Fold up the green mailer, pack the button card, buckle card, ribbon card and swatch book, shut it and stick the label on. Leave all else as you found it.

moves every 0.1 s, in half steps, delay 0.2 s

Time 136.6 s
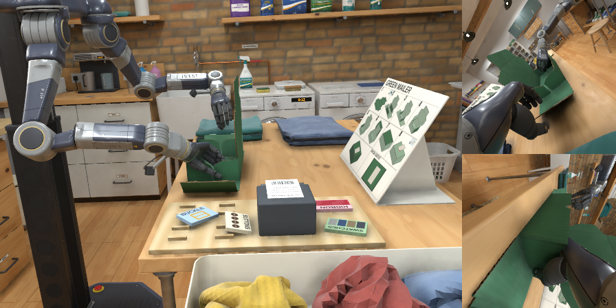C516 R484601541575565494507501600000t513537624i520549625m504550624r487549621l473549609e372561504 L485584639515592465501535593040t515481624i521426625m504426625r488425621l473423609e406548687

hold
hold
L501500496
hold
L501500496
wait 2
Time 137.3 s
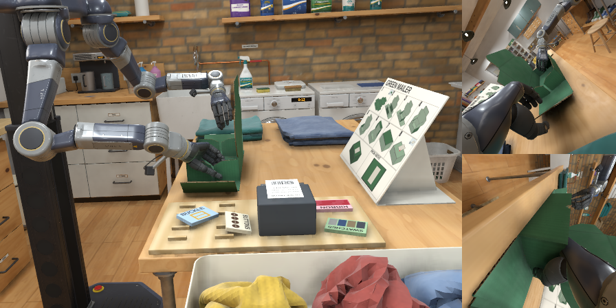C516 R484601541575565494507501600000t513537624i520549625m504550624r487549621l473549609e372561504 L485584639515593465501535594040t515481624i521426625m504426625r488425621l473423609e407548687

L506520491500502500500
L509538482
L508542476500502502500
L504538471
L500534467
L498530468
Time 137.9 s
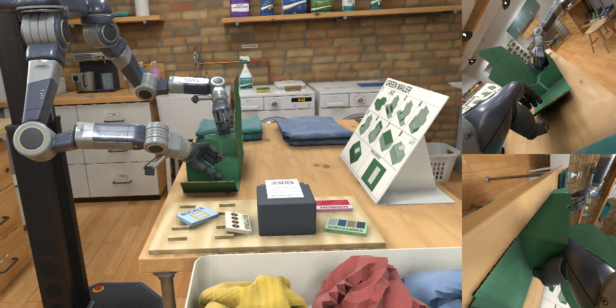C516 R484601541575565494507501600000t513538624i520549625m504550624r487549621l473549609e372561504 L486592635514593465502535594040t515481624i521426625m504426625r488425621l473423609e408549685

L500518478
hold
hold
hold
hold
Lt500495500i500504500m500504500r500503500l500505500
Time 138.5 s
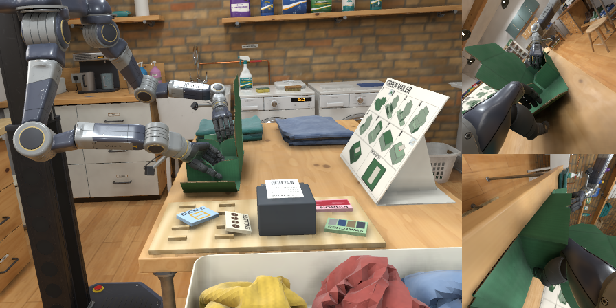C516 R484601541575565494507501600000t513537624i520549625m504550624r487549621l472549609e372561504 L486597630514593465502535594040t515481624i521426625m504426625r488425621l473423609e409551682

Li500505500m500505500r500504500l500506500
Lt500495500i500505500m500505500r500504500l500506500
Lt500496500i500505500m500505500r500504500l500505500
Lt500496500i500505500m500505500r500504500l500505500
Lt500496500i500505500m500505500r500504500l500505500
Lt500495500i500505500m500505500r500504500l500505500
